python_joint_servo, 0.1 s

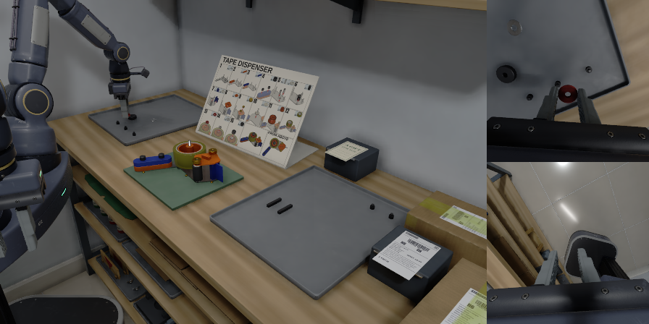R joints -67 17 -104 103 0 69 34, 336 -399 231, 0 0 -100, -94 -34 0, 30. L joints 53 9 -5 112 -15 43 -39, 235 515 78, 0 0 -100, 14 -99 0, 29. Torso joints 481. Base. Camera 664 -846 607, 0 88 -47, 100 0 0
right.servo_j([-1.166, 0.291, -1.813, 1.801, 0.003, 1.198, 0.596])
right.gripper.move(0.030)
left.servo_j([0.920, 0.162, -0.082, 1.952, -0.263, 0.748, -0.687])
left.gripper.move(0.029)
torso.move(0.481)
base.move(0.000, 0.000, 0.000)

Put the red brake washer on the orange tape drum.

left.servo_j([0.835, 0.101, -0.046, 1.947, -0.294, 0.846, -0.568])
left.gripper.move(0.019)
